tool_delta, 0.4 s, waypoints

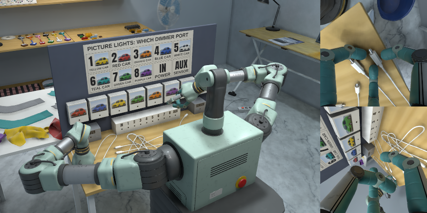R 59 695 1359, -71 63 33, 7 53 -85, 33, tips 0 28 103, 19 11 147, -19 11 147. L -314 922 1065, 0 100 0, -88 0 -47, 28, tips 0 22 133, 20 -11 133, -19 -11 133. Base. Camera 924, 0 47 88, 100 0 0

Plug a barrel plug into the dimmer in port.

R500500500500500500501t500500500i500500500m500500500 L500500502500500500499t500500500i501500500m500500500
